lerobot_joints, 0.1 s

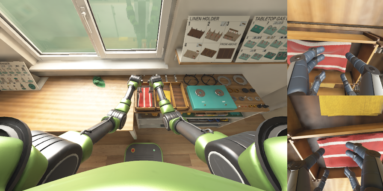R joints -13 26 67 -2 -53 -164, 683 -67 841, 0 14 -99, -100 -1 0, 53, tips 0 -35 146, 12 35 146, -12 35 147. L joints -16 28 64 -4 -52 -161, 684 32 842, -1 -14 -99, 100 -3 0, 53, tips 0 36 146, 12 -35 147, -12 -35 147. Torso joints 660. Base. Head 0 58. Camera 105 0 1651, 53 0 -85, 0 -100 0
{"right_j1.pos": -12.9, "right_j2.pos": 26.1, "right_j3.pos": 67.3, "right_j4.pos": -2.2, "right_j5.pos": -52.6, "right_j6.pos": -164.0, "right_grip.pos": 42, "right_thumb_x.pos": 0.0, "right_thumb_y.pos": -35.4, "right_thumb_z.pos": 145.6, "right_index_x.pos": 11.5, "right_index_y.pos": 34.7, "right_index_z.pos": 146.3, "right_middle_x.pos": -11.5, "right_middle_y.pos": 34.6, "right_middle_z.pos": 146.8, "left_j1.pos": -16.3, "left_j2.pos": 28.2, "left_j3.pos": 64.2, "left_j4.pos": -4.4, "left_j5.pos": -51.8, "left_j6.pos": -160.9, "left_grip.pos": 42, "left_thumb_x.pos": 0.0, "left_thumb_y.pos": 35.7, "left_thumb_z.pos": 145.7, "left_index_x.pos": 11.5, "left_index_y.pos": -34.8, "left_index_z.pos": 146.7, "left_middle_x.pos": -11.5, "left_middle_y.pos": -34.6, "left_middle_z.pos": 146.9, "t1.pos": 659.7, "forward.pos": 0.0, "left.pos": 0.0, "turn_left.pos": 0.0, "pan.pos": -0.1, "tilt.pos": 58.0}

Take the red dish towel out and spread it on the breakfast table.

{"right_j1.pos": -13.0, "right_j2.pos": 26.5, "right_j3.pos": 64.8, "right_j4.pos": -2.4, "right_j5.pos": -50.2, "right_j6.pos": -163.7, "right_grip.pos": 42, "right_thumb_x.pos": 0.0, "right_thumb_y.pos": -35.6, "right_thumb_z.pos": 145.6, "right_index_x.pos": 11.5, "right_index_y.pos": 34.8, "right_index_z.pos": 146.3, "right_middle_x.pos": -11.5, "right_middle_y.pos": 34.7, "right_middle_z.pos": 147.0, "left_j1.pos": -16.2, "left_j2.pos": 28.5, "left_j3.pos": 61.5, "left_j4.pos": -4.5, "left_j5.pos": -49.2, "left_j6.pos": -160.7, "left_grip.pos": 42, "left_thumb_x.pos": 0.0, "left_thumb_y.pos": 36.0, "left_thumb_z.pos": 145.9, "left_index_x.pos": 11.5, "left_index_y.pos": -34.1, "left_index_z.pos": 147.2, "left_middle_x.pos": -11.5, "left_middle_y.pos": -34.6, "left_middle_z.pos": 146.9, "t1.pos": 659.7, "forward.pos": 0.0, "left.pos": 0.0, "turn_left.pos": 0.0, "pan.pos": -0.1, "tilt.pos": 58.0}
